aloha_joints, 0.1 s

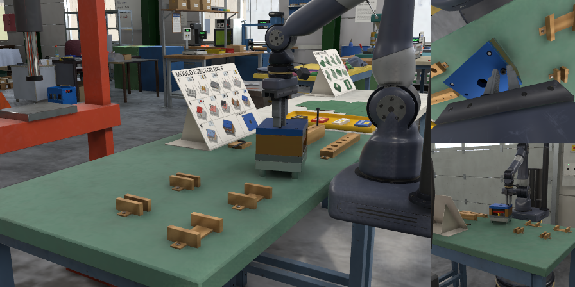R joints -6 8 114 -1 58 -169, 347 26 1006, 0 -1 -100, 9 100 -1, 19. Torso joints 513. Base. Camera -176 1190 1252, 52 -82 -23, -85 -53 -1
[-0.100, 0.132, 1.997, -0.016, 1.011, -2.944, 0.17, 0.513, 0.000, 0.000, 0.000]

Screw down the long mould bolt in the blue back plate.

[-0.102, 0.134, 1.997, -0.016, 1.010, -2.942, 0.00, 0.513, 0.000, 0.000, 0.000]
